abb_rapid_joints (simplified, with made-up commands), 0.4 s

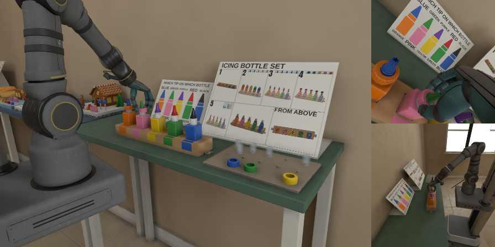R joints -12 -1 24 125 -43 33 71, 409 190 114, -1 0 -100, 100 -5 -1, 25, tips 13 19 104, 20 57 106, 5 58 105. Torso joints 510. Base. Camera -98 -661 329, 62 74 -28, 76 -65 -4
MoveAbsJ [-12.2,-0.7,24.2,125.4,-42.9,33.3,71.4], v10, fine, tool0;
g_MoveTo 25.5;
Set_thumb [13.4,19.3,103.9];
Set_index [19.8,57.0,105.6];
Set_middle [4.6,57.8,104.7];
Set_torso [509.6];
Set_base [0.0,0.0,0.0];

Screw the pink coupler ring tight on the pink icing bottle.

MoveAbsJ [-21.2,17.8,25.8,104.9,-45.4,75.0,121.6], v300, fine, tool0;
g_MoveTo 10.8;
Set_thumb [14.2,34.2,100.6];
Set_index [18.9,48.6,103.2];
Set_middle [4.9,50.0,102.4];
Set_base [0.0,-0.3,0.0];
